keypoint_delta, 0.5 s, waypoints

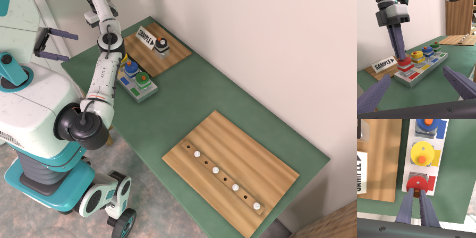R -323 877 985, 0 100 0, -77 0 -64, 15. L -489 878 940, 97 21 -10, -10 0 -100, 128. Base. Camera 996, 0 84 54, 100 0 0

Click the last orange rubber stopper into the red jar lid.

R500504500494499496505499504 B500500500
